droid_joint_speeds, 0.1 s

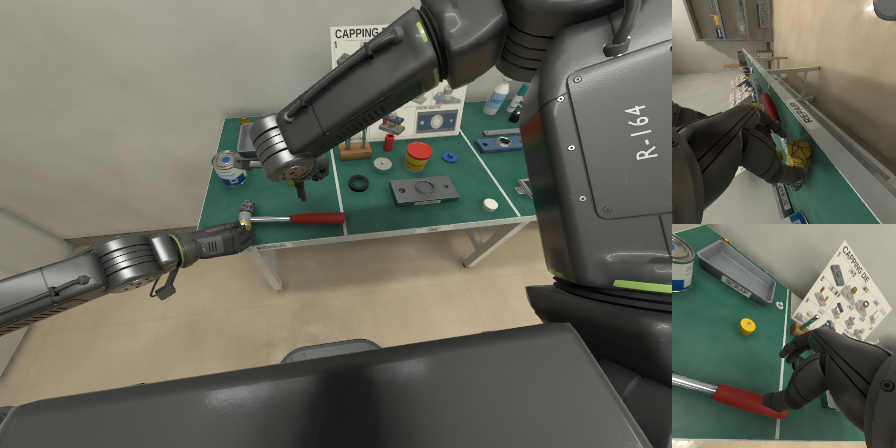R joints 122 6 -121 110 79 -73 124, 474 9 111, 0 0 -100, 94 -34 0, 52, tips 12 7 104, 20 72 106, 6 72 105, -8 33 55, -18 33 50. L joints 61 81 -89 138 43 -21 -35, 412 177 36, 74 -6 -67, 10 100 2, 31, tips 13 -10 105, 13 -69 106, 5 -36 63, -8 -34 55, -18 -33 50. Torso joints 578. Base. Camera 123 -8 485, 54 -7 -84, -13 -99 0

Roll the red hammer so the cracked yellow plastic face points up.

[0.00, 0.00, 0.00, 0.00, 0.00, 0.00, 0.00, 0.35, 0.000, 0.000, 0.000, 0.000, 0.000, 0.000, 0.000, 0.000, 0.000, 0.000, 0.000, 0.000, 0.000, 0.000, 0.000, -0.02, -0.05, -0.03, -0.10, 0.02, 0.06, -0.05, 0.61, 0.000, 0.000, 0.000, 0.000, 0.000, 0.000, 0.000, 0.000, 0.000, 0.000, 0.000, 0.000, 0.000, 0.000, 0.000, 0.000, 0.000, 0.000, 0.00]
